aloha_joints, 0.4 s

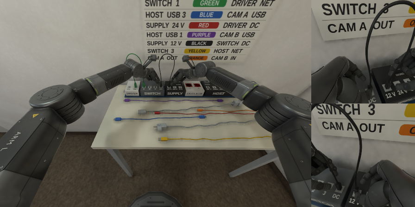R joints 96 29 -85 60 92 -40 43, 741 -107 97, 5 61 -79, 100 -6 2, 11, tips 16 29 124, 16 66 126, 7 43 66, -10 42 58, -22 41 52. L joints 98 14 -89 54 82 -38 59, 745 -18 101, 6 -60 -80, -100 -6 -4, 13, tips 16 -27 124, 15 -66 126, 7 -45 65, -10 -41 59, -22 -41 53. Torso joints 183. Base. Head 0 35. Camera 166 -1 467, 71 0 -70, 0 -100 0
[1.717, 0.245, -1.561, 0.939, 1.432, -0.661, 1.021, 0.13, 0.016, -0.027, 0.124, 0.015, -0.066, 0.126, 0.007, -0.045, 0.065, -0.010, -0.041, 0.059, -0.022, -0.041, 0.053, 1.674, 0.511, -1.485, 1.042, 1.599, -0.695, 0.758, 0.11, 0.016, 0.029, 0.124, 0.016, 0.066, 0.126, 0.007, 0.043, 0.066, -0.010, 0.042, 0.058, -0.022, 0.041, 0.052, 0.183, 0.000, 0.000, 0.000, 0.002, 0.611]

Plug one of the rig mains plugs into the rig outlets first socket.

[1.823, 0.352, -1.552, 1.155, 1.394, -0.765, 1.165, 0.15, 0.015, -0.025, 0.124, 0.015, -0.068, 0.126, 0.006, -0.042, 0.072, -0.010, -0.041, 0.065, -0.021, -0.039, 0.059, 1.790, 0.613, -1.506, 1.219, 1.588, -0.777, 0.881, 0.16, 0.016, 0.026, 0.124, 0.015, 0.068, 0.126, 0.006, 0.043, 0.073, -0.010, 0.040, 0.065, -0.021, 0.039, 0.059, 0.183, 0.000, 0.000, 0.000, 0.002, 0.610]
